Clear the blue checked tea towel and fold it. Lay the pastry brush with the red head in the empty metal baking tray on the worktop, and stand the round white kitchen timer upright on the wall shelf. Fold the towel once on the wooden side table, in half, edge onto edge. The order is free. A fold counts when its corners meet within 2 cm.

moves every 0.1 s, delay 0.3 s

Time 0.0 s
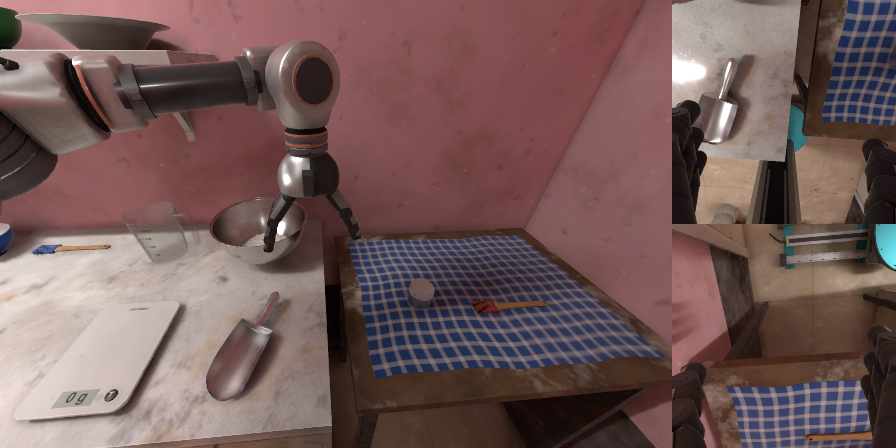C534 R657599286500600500400500493126t500425645i523574647m500574647r477574647e647530204 L490561337500600500600500507126t500576645i523426647m500426647r477426647e412512309 E495534

hold
R500497500 L500497500
R500491500e500491500 L500491500e500491500
R500483500e500482500 L500483500e500482500
R500477500e500478500 L500477500e500478500
R500475500e500478500 L500475499e501478499
R500477500e500479500 L500477500e501479499
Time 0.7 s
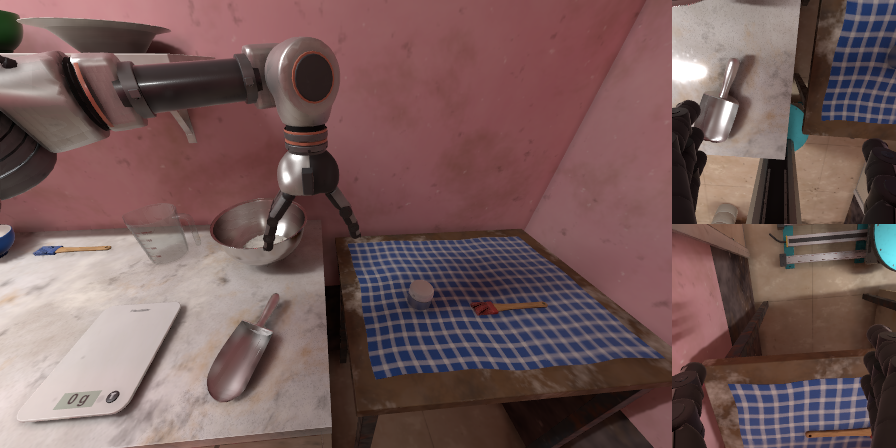C534 R657598286500600500400500493126t500425645i523574647m500574647r477574647e646530204 L490561337500600500600500507126t500576645i523426647m500426647r477426647e412512308 E495534

R500481500e500481500 L500480500e500481500
R500483500e500482500 L500483500e500482501
R500488500e501483500 L500488500e499483501
R500495500e501491501
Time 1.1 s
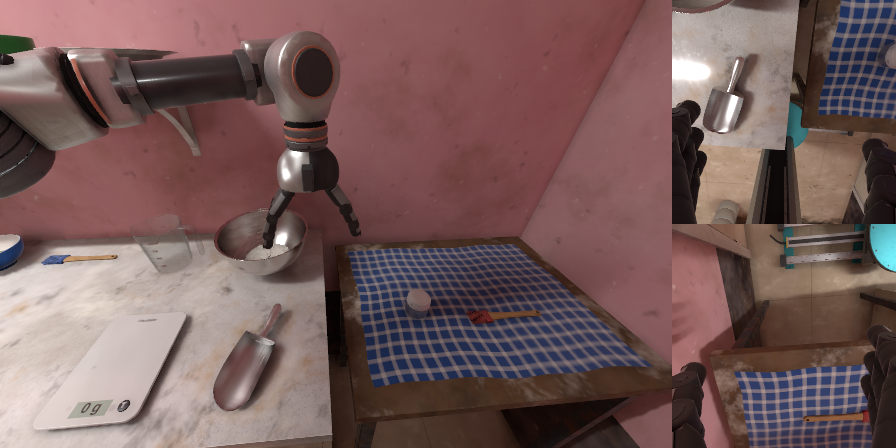C534 R657597286500600500400500493126t500425645i523574647m500574647r477574647e646530204 L490559337500600500600500507126t500576645i523426647m500426647r477426647e413511308 E495534

Re500498500
hold
hold
hold
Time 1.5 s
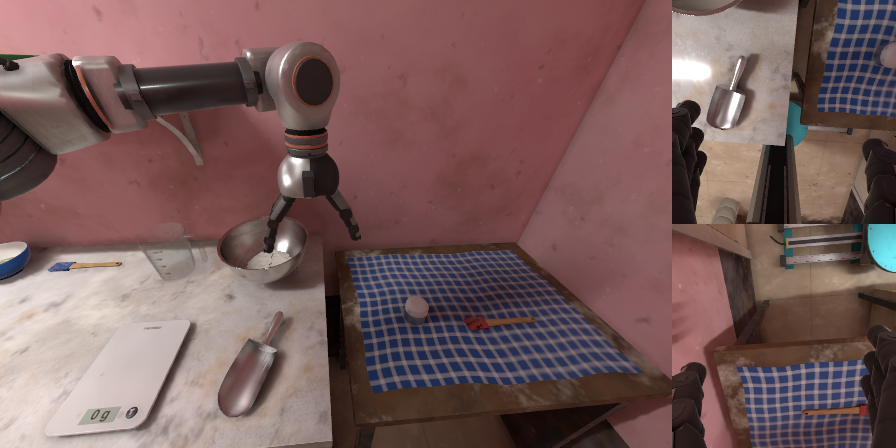C534 R657599286500600500400500493126t500425645i523574647m500574647r477574647e647531204 L490562337500600500600500507126t500576645i523426647m500426647r477426647e412512309 E495534

Ri500501500r500501500
Ri500507497r500507497
Ri500516492r500516492
Ri500518490r500518490
Ri500519487r500519487
Ri500514490r500514490
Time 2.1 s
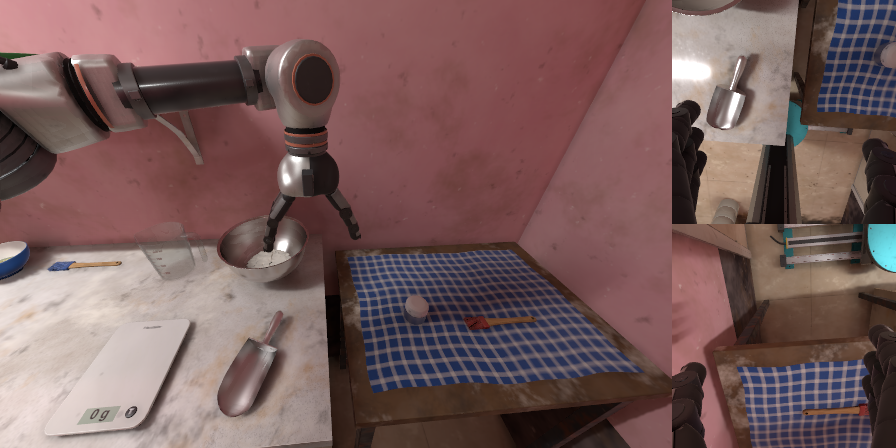C534 R657599286500600500400500493126t500425645i523578645m500574647r477578645e647530204 L490561337500600500600500507126t500576645i523426647m500426647r477426647e412512309 E495534

Ri500510493r500510493
Ri500505496r500505496
hold
R499501502500499500500t500504500m500496500 L502502501500501500500t500496500i500504500m500504500r500504500
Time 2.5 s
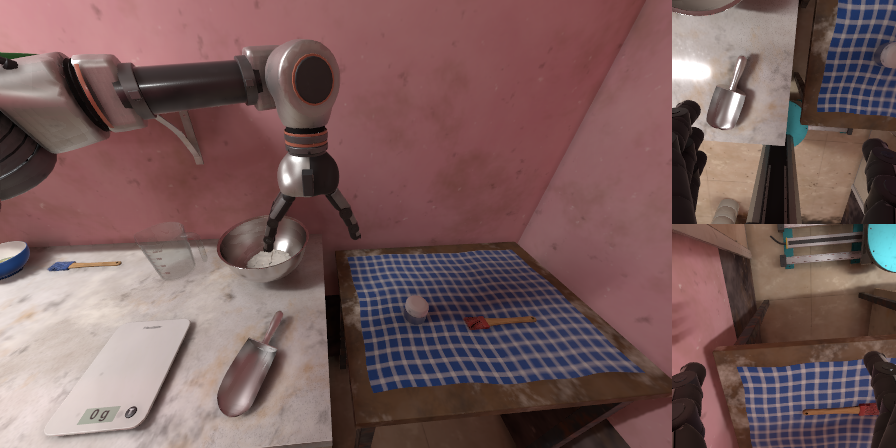C534 R657599286500600500400500493126t500424645i523599632m500574647r477599632e647530204 L490561337500600500600500507126t500576645i523426647m500426647r477426647e412512309 E495534

R496504508500495500500t500510500m500491500 L507507503502503499500t500490500i500510500m500510500r500510500
R493507516500490500500t500512500m500489500 L512512505504505499500t500488500i500512500m500512500r500512500
R490510524500486500500t500510499m500489499 L518518507505507498500t500490500i500511500m500511500r500511500
R488513529500484500500t500508499m500489499 L522523509505509498500t500492500i500511500m500511500r500511500
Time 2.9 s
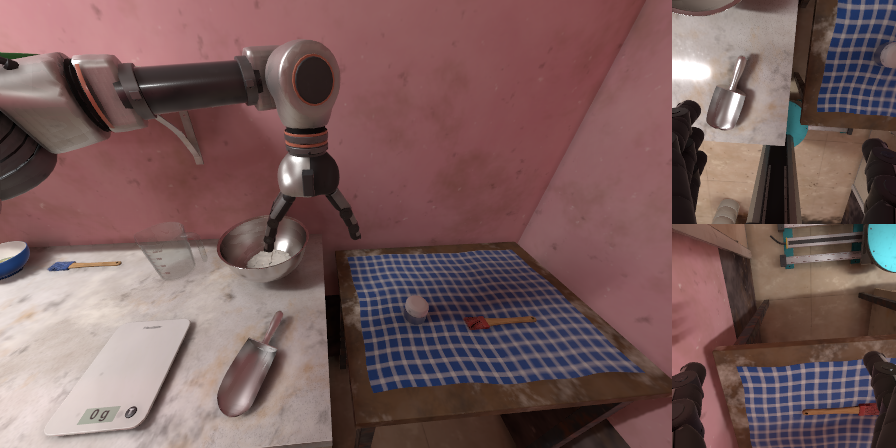C534 R657599287500600500400500491126t500427645i523600632m500571647r477600632e647531206 L491562337500600500600500506126t500573645i523429647m500429647r477429647e413513309 E495534

R487514530500483500500t500507500m500489500 L523524509506510498500t500494500i500511500m500511500r500511500
R487513530500482500500t500506500m500488500 L522524509506509497500t500494500i500510500m500510500r500510500
R486512530500482500500t500506500m500487498 L522523508507509497500t500493500i500504500m500504500r500504500
R486513529501482500500t500507499m500488493 L522523508507510497500t500492499i500503500m500503500r500503500
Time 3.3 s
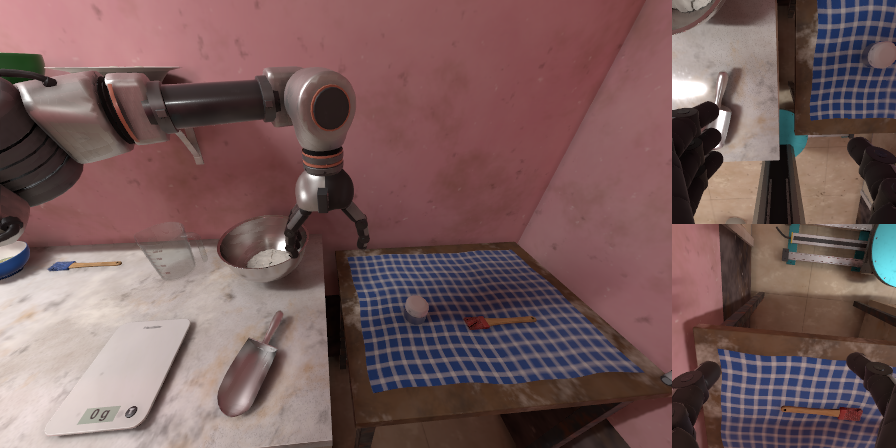C534 R652604297500600500405499470099t500439645i523600632m500556646r477600632e652535217 L499570341503600508600497494100t500561646i523444647m500444647r477444647e419517312 E495534

R487513529501482500500t500508500m500487487 L523523508506510497500t500499500i500501500m500501500r500501500
R487513530500482500500t500509500m500488487 L523523509506509498500t500493501i500507500m500507500r500507500
R487513530500483500500t500509497m500489491 L522523509507509498500t500499500i500501500m500501500r500501500
R486513530501483500500t500510493m500490496 L522524508507510497500t500496500i500501500m500501500r500501500
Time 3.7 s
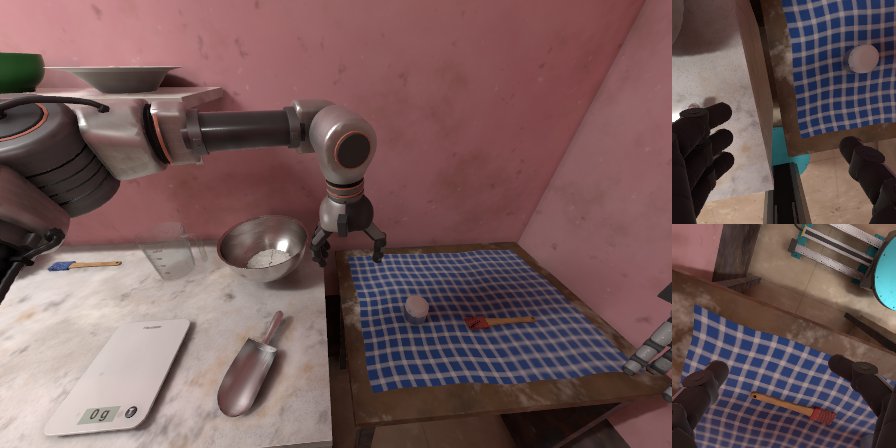C534 R646610311499600500417499444076t500446645i523600632m500540642r477600632e656542231 L509581345509598516597495478085t500554645i523451647m500451647r477451647e424522316 E495534

R486513529501482499500t500510490 L522523508506510497500t500498499i500498500m500498500r500498500
R487513529500482499500t500510487 L522523509506509497500
R487513530500483500500t500511490m500498500 L522524509507509497500e513511504
R487513530501483500500t500509494 L522524508507510497500
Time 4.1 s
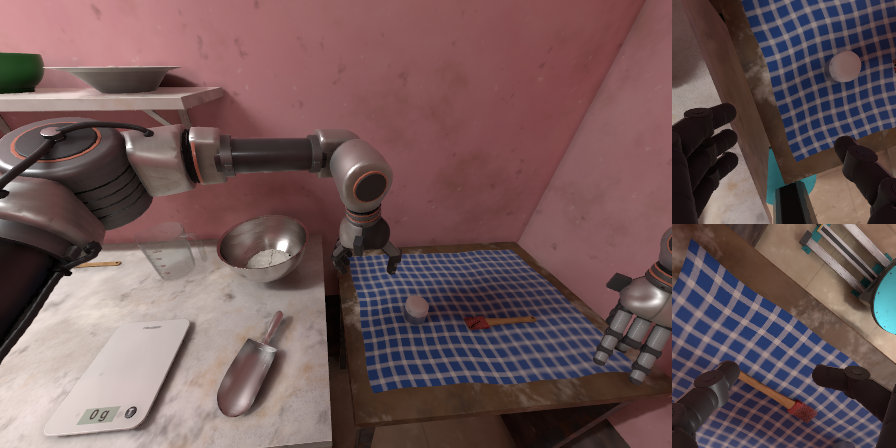C534 R640616324499600500435499424051t500458641i523600632m500526631r477600632e657552245 L520591348515596524593494463080t500551646i523453647m500453647r477453647e431529318 E495534

R487513529501482500500t500507498m500499500 L522523508506510497500
R486513529500482499500t500506500 L522523509506509497500
R486513530500483499500t500501501i500504497r500504497 L522524509506509498500
R487513530501483500500t500503500e489515530 L522524509507509498500
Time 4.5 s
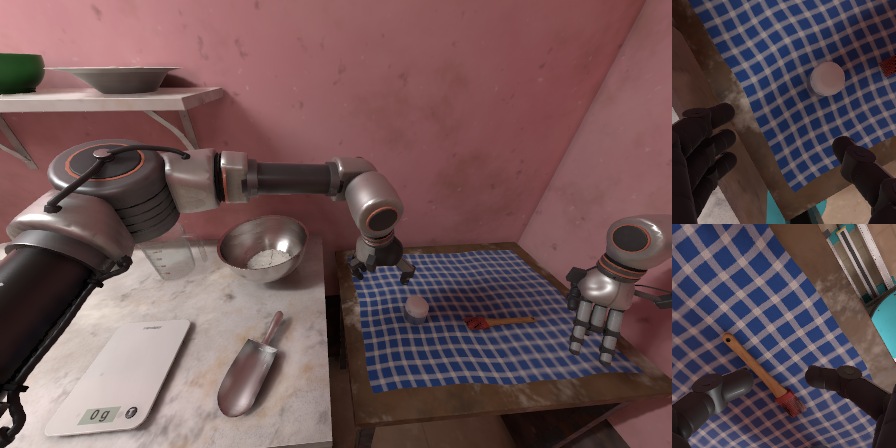C534 R635622337499600500458500409035t500470629i523600632m500523631r477600632e655562259 L530602352523593530586495450080t500550645i523452647m500452647r477452647e437535320 E495534

R488513529501483500500i500502498r500502498e489510527 L521523509507509497500
R488512526501484500500e488511526 L520521508506509497500
R489510522500487500500 L517517507505507498500
R492508518500490499500 L513514505504505498500
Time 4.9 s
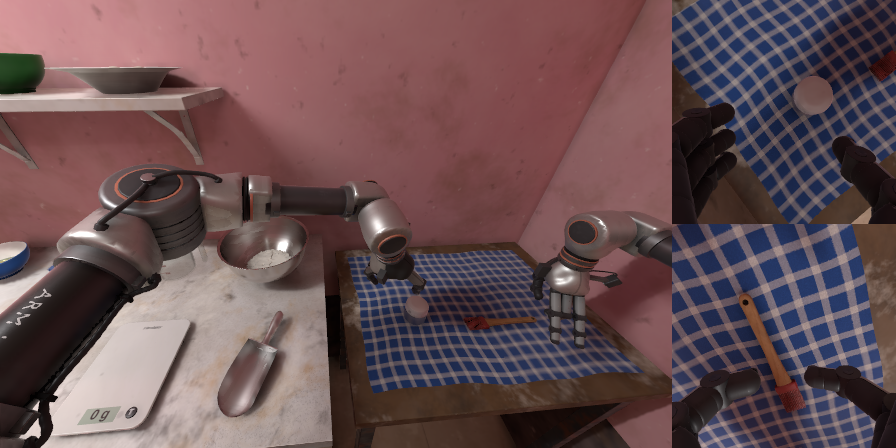C534 R629627351500600500485500401031t500474629i523602629m500523631r477602629e650569272 L540613356530589534578497437080t500550645i523452647m500452647r477452647e444543321 E495534

R494505513501492499500 L510511503503504498500
R496503508501494500500 L506507503502503499500
R498502504 L502503501
hold
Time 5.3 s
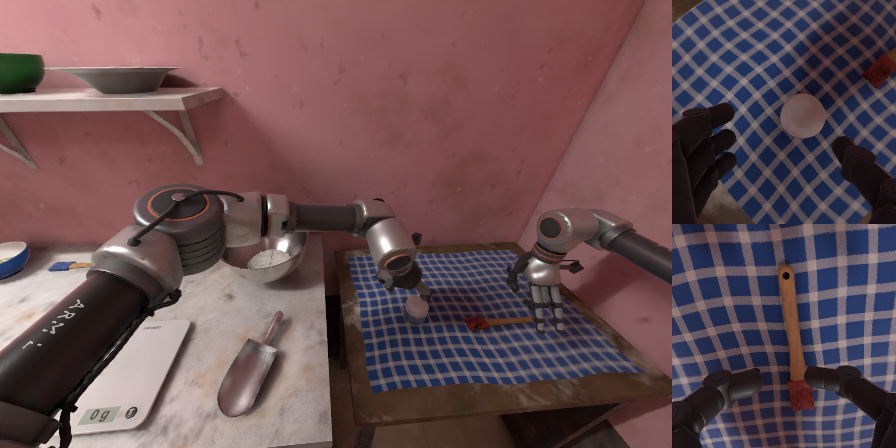C534 R625632359500600499502499400030t500475629i523603629m500523631r477603629e647572279 L547619359536586536572499430080t500550645i523452647m500452647r477452647e447548321 E495534

hold
R496505496 L504501492
R492510492 L508505485
R488515488500501500500 L512517490
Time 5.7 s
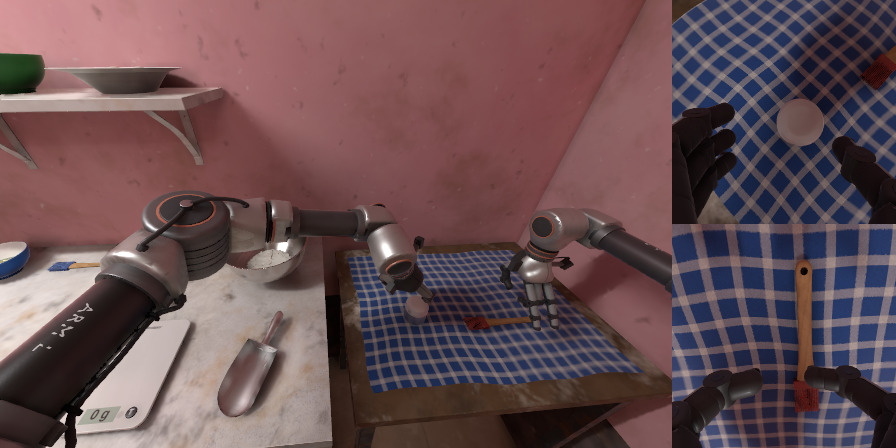C534 R624633362500600500508500400030t500475629i523603629m500523631r477603629e645573281 L549621359538585537570500428080t500550645i523452647m500452647r477452647e448550321 E495534

R486519487 L513528499
R487522489 L512533506
R490523492 L510531509
R494520495 L508525507
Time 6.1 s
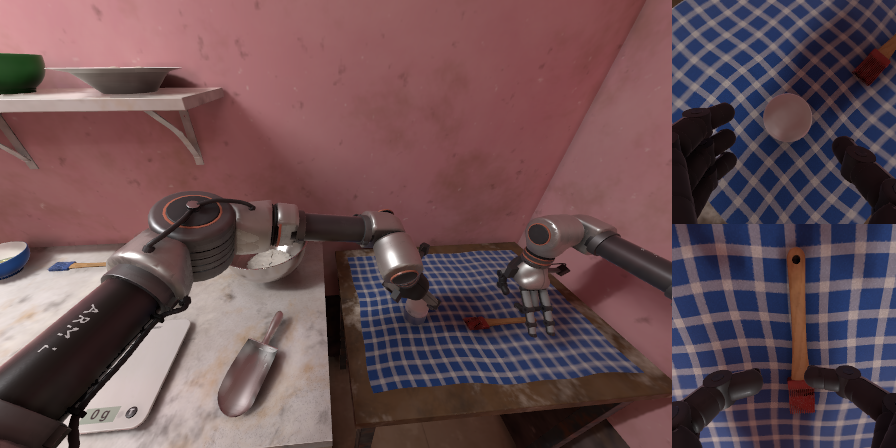C534 R620638358500600500507500400030t500475629i523603629m500523631r477603629e646575279 L553627356538585537570500428080t500550645i523452647m500452647r477452647e453554321 E495534

R497516498 L506520506
R499511499 L504514504
R501508499 L502509503
L501504502
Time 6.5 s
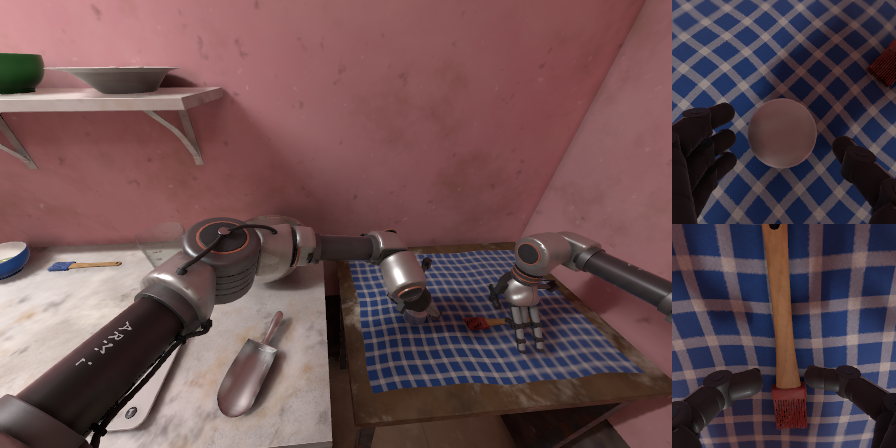C534 R616647355500600500507500400030t500475629i523603629m500523631r477603629e646577278 L557639359538585537570500428080t500550645i523452647m500452647r477452647e459563319 E495534

hold
hold
R500500501
R500502501
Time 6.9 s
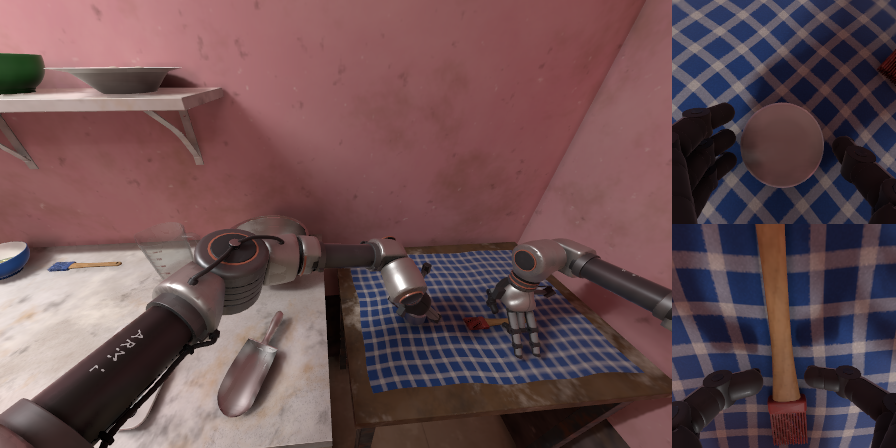C534 R616650355500600500507500400030t500475629i523603629m500523631r477603629e646578278 L558643360538585537570500428080t500550645i523452647m500452647r477452647e460565319 E495534

R500505500
R500506500
R500506500
R500506500
R500505500
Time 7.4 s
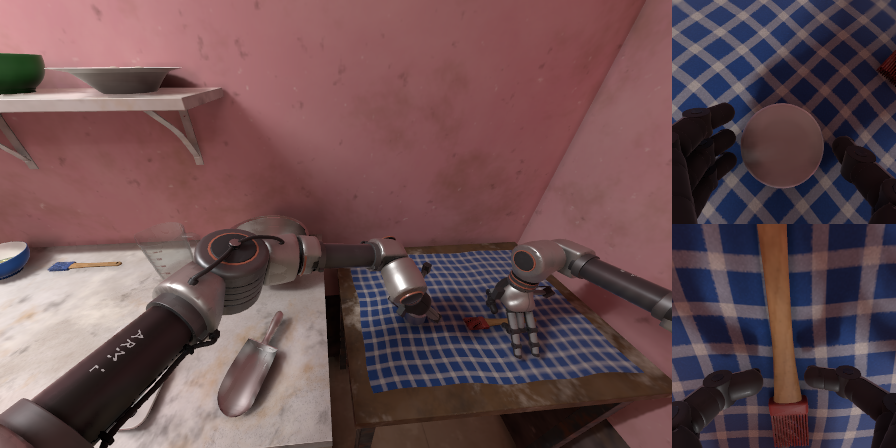C534 R616651355500600500507500400030t500475629i523603629m500523631r477603629e646579278 L558642360538585537570500428080t500550645i523452647m500452647r477452647e460565319 E495534

R499505500
R499506500
R500506500
R500500500
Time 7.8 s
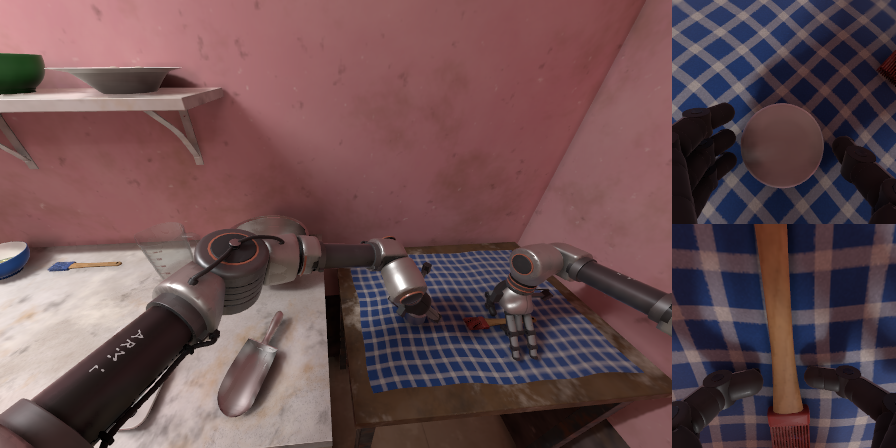C534 R616654355500600500507500400030t500475629i523603629m500523631r477603629e645579279 L558642360538585537570500428080t500550645i523452647m500452647r477452647e460565319 E495534

R500499500
hold
hold
hold
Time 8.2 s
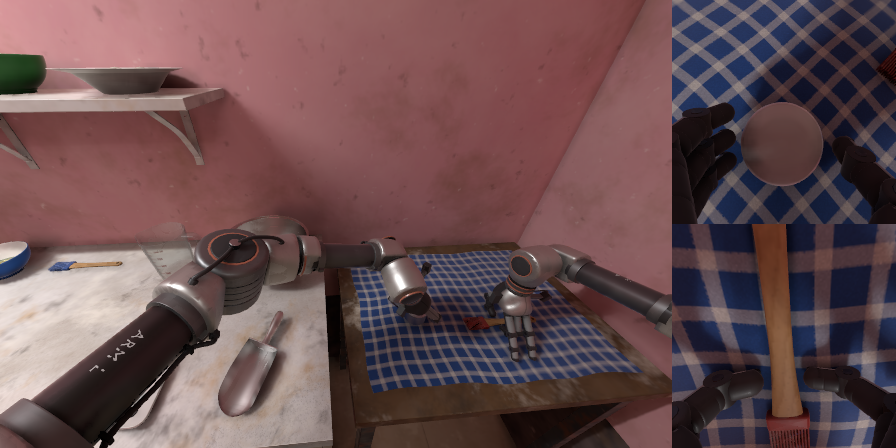C534 R616654355500600500507500400029t500476629i523603629m500522630r477603629e645579279 L558642360538585537570500428080t500550645i523452647m500452647r477452647e460565319 E495534

hold
Rt500504500m500495500
hold
Rt500504500m500495500
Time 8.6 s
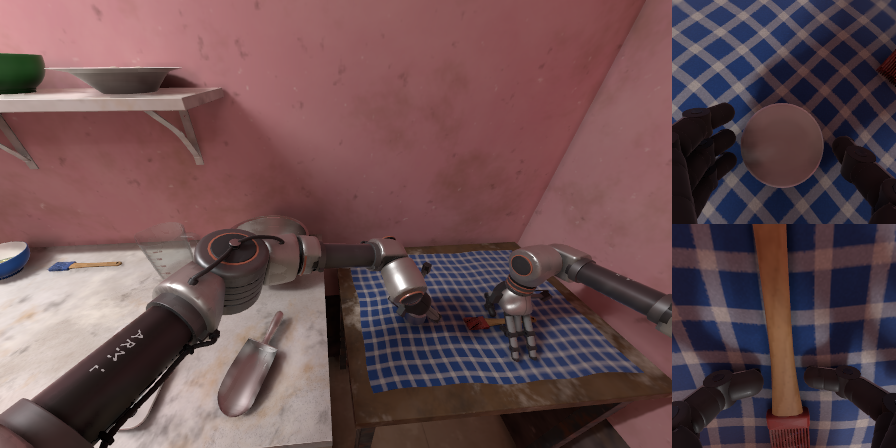C534 R616654355500600500507500400029t500476629i523603629m500522630r477603629e645579279 L558642360538585537570500428080t500550645i523452647m500452647r477452647e460565319 E495534

R500501500t500503500m500495500
Rt500503500m500495500
R500500500t500503500m500495500
Rt500499500m500499500
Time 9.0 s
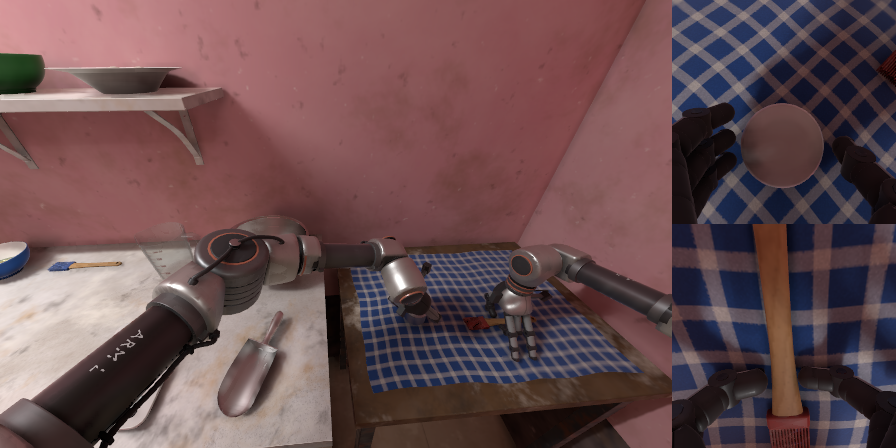C534 R616654355500600500507500400020t500479629i523603629m500517630r477603629e645579279 L558642360538585537570500428080t500550645i523452647m500452647r477452647e460565319 E495534

Rt500502499i500498502m500496498r500498502
Rt500504497i500494505m500493496r500494505
hold
Rt500504498i500494505r500494505
Ri500494505r500494505
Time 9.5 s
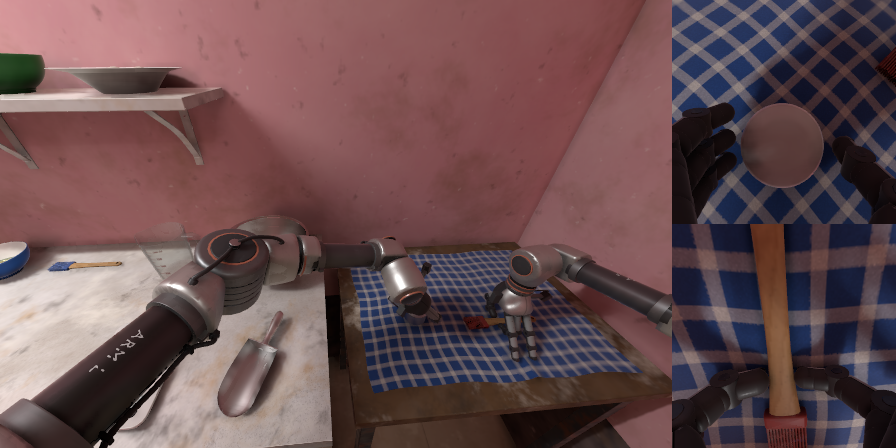C534 R616654355500600500507500400017t500480629i523602630m500515631r477602630e645579279 L558642360538585537570500428080t500550645i523452647m500452647r477452647e460565319 E495534

Ri500494505r500494505
Ri500494505r500494505
Ri500493505r500494505
Rt500504498i500492506r500492506 L500503500t500495500i500504500m500504500r500504500
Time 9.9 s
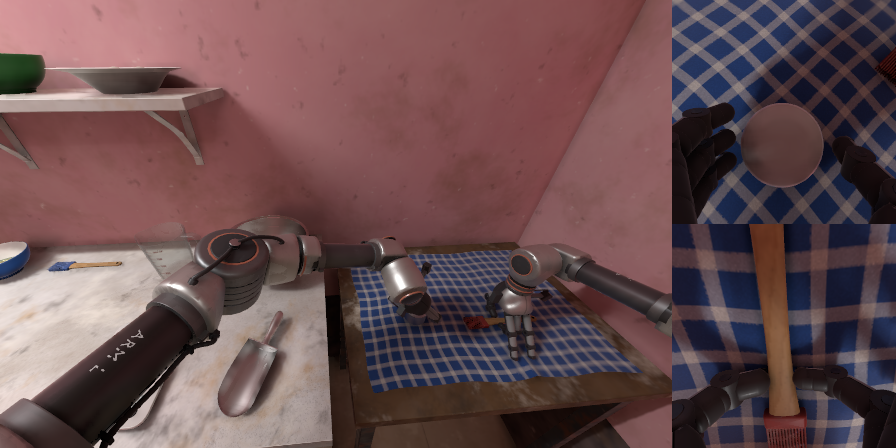C534 R616654355500600499507499400016t500480629i523599633m500514630r477599633e645579279 L558642360538585537570500428080t500550645i523452647m500452647r477452647e460565319 E495534

Rr500491506 L500508500
L501510501i500504500m500504500r500504500
L501509501t500497500i500505500m500505500r500505500
Ri500493505 L500506500i500505500m500505500r500505500
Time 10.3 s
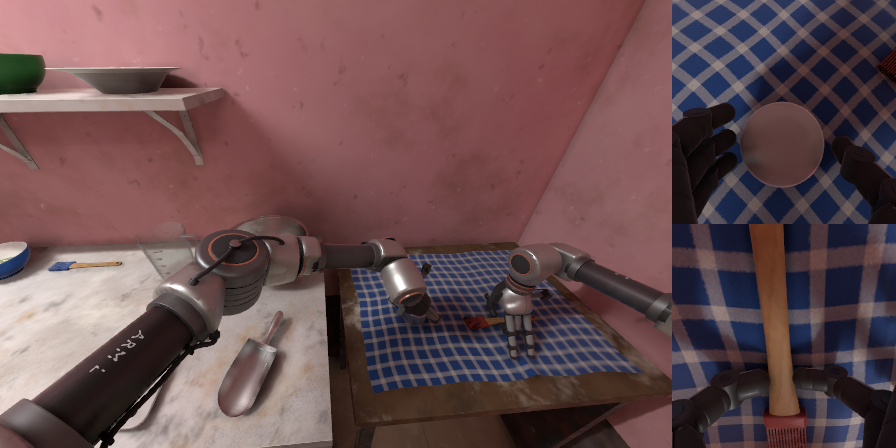C534 R616653355500600499507499400016t500481629i523596635m500514630r477597635e645579279 L558643360538585537570500428076t500548645i523454647m500454647r477454647e460565319 E495534

L500503500t500498500i500505500m500505500r500505500
Lt500496500i500505500m500505500r500505500
Lt500495500i500505500m500505500r500505500
Li500505500m500500499r500505500
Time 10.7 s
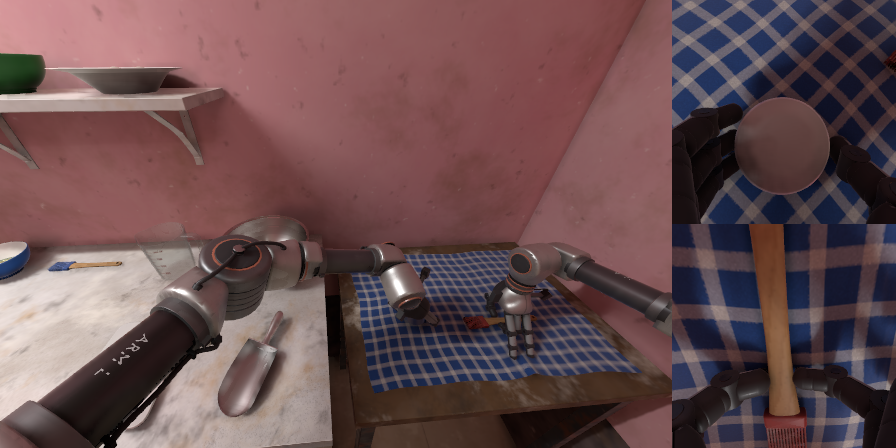C534 R616653355500600498507498400016t500481629i523595636m500514630r477595636e645580280 L558647360538585537570500428066t500544645i523460647m500460647r477460647e461568319 E495534

Lt500495500i500505500m500499500r500505500
Lt500495500i500505500r500505500
Lt500495500i500505500r500505500
Lt500500499i500506500r500501500
Lt500496499i500502499m500502499r500502499
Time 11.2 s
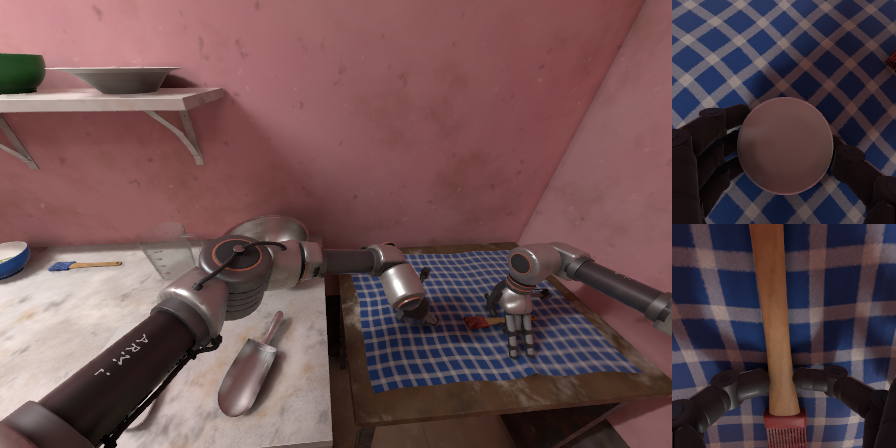C534 R616653355500600498507498400016t500481629i523595636m500514630r477595636e645580280 L558647360538585537570500428061t500539645i523466647m500461647r477466647e461568319 E495534

Lt500490499i500504499m500505500r500505499
Lt500485497i500506498m500507499r500507498
hold
R501502501 L500497501t500486497i500508498m500507499r500508498
R501500501 L500491501i500508499r500508499
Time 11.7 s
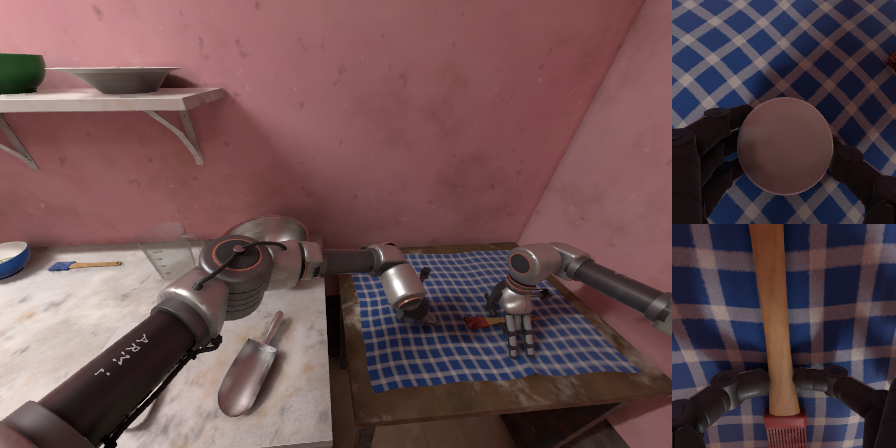C534 R616653355500600498507498400016t500481629i523595636m500514630r477595636e645580280 L558647360538585537570500428058t500538645i523468647m500462647r477468647e461568318 E495534

R501496501 L501484500
R500492500m500494498r500493504 L501478500
R500489500r500493504 L499471500
R500485499r500493504 L496465499
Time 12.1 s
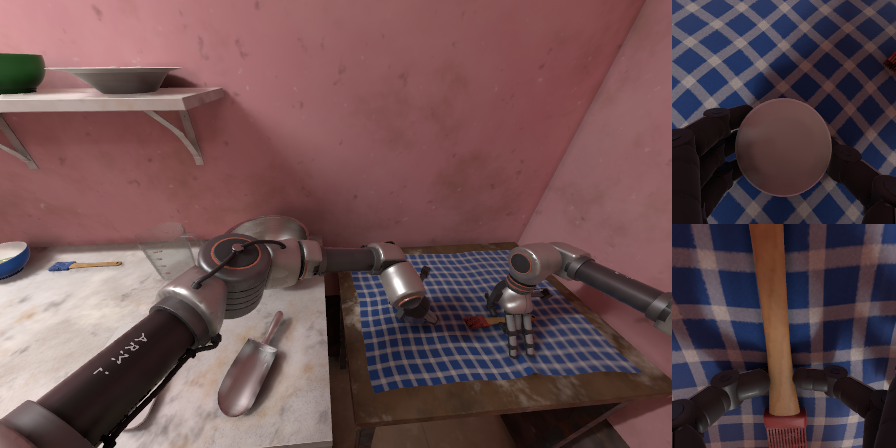C534 R616653355500600498507498400016t500481629i523593637m500514630r477592637e645579279 L558644360538585537570500428057t500537645i523468647m500462646r477468646e460565319 E495534

R500482499i500499501r500493504 L490461496500499500500
R500479499r500493503 L480461493500497500500
R499477499 L469465491500494500500
R496475498 L459473488500491500500
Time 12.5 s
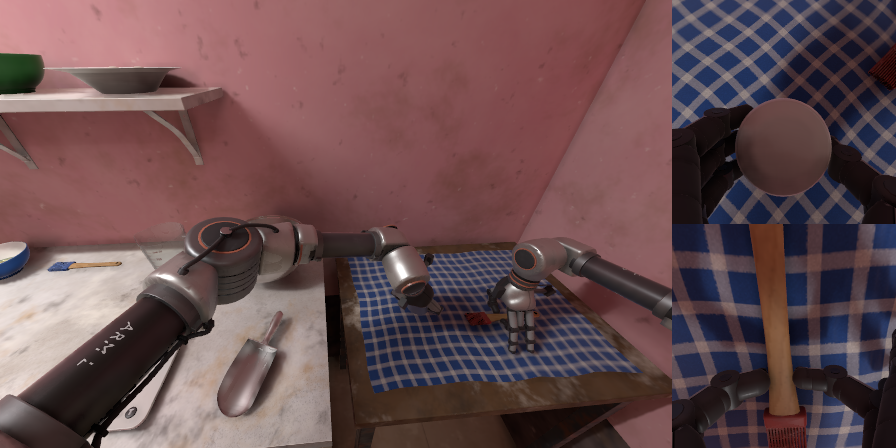C534 R616647354500600500507500400016t500481629i523589640m500514630r477584642e646577278 L557630359538585537570500429057t500537645i523468647m500462647r477468646e456555320 E495534

R493473497 L453481486499490500500
R490472496 L452484485499491501500
R486471494 L452485485500491501500
R482472492500500500500 L452486485500490501500e464475493
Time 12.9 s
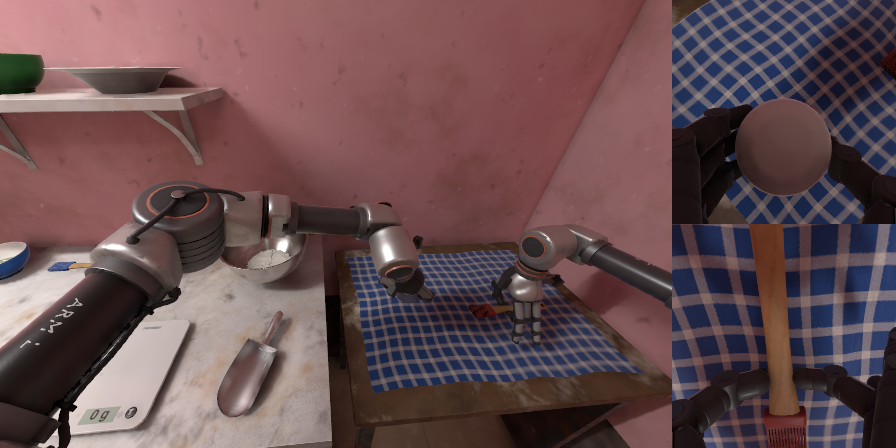C534 R615637354500600500507500400016t500481629i523587641m500514630r477578645e647573277 L542617355534584541577500436057t500537645i523468647m500462647r477468646e440542321 E495534

R478474490 L452486484499490500500e464477491
R475477489500500500500 L451486485499490500500e462479489
R473478489 L451486485499491501500
R472479489 L451486485499491501500
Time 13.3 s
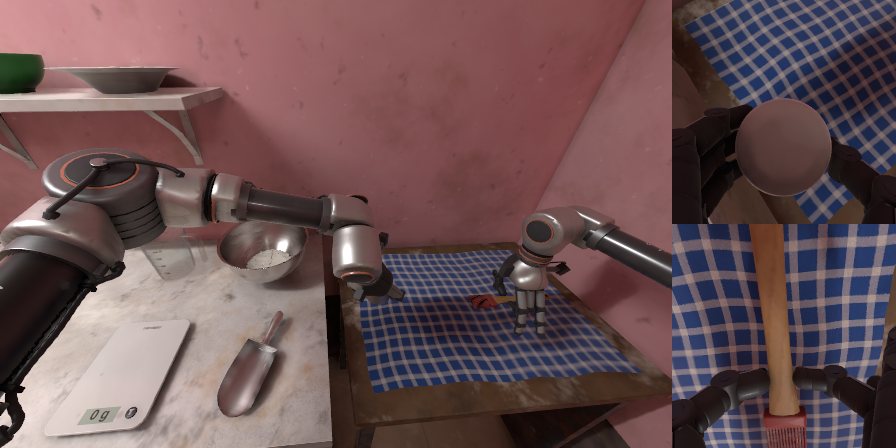C534 R608624351500600501507501400016t500481629i523587641m500514630r477578645e648571278 L520610349528584546585500448057t500537645i523468647m500462647r477468646e424531319 E495534

R472479489500500500500 L451486485499490501500
R472480488 L452486485500490501500
R472480488 L452486485500490501500
R472480488 L451486485499490501500e462488476
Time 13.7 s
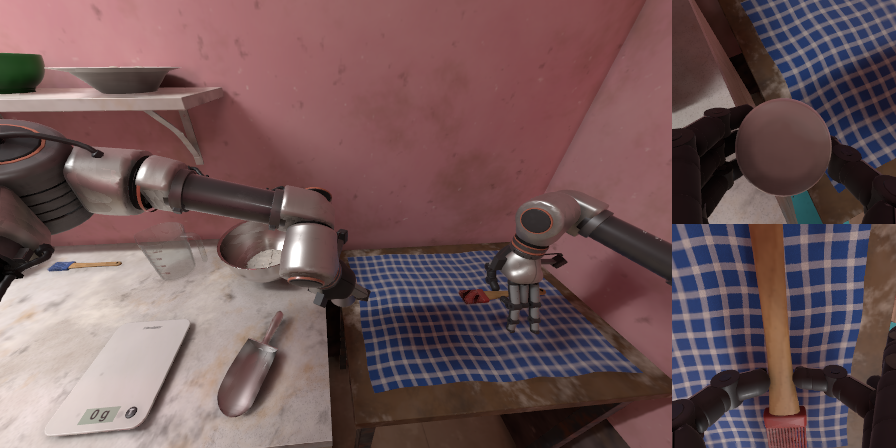C534 R598615347500600501507501400016t500481629i523587641m500514630r477578645e647570280 L501604343522585548591500459057t500537645i523468647m500462647r477468646e411525314 E495534

R473479489 L451486486499490500500e461489473
R472479489500500501500e491491516 L452486485500490500500e461492471
R472479488e492484515 L451486485500490501500e461495468
R472479488500500500500e491481516 L451486485499490501500e460499465
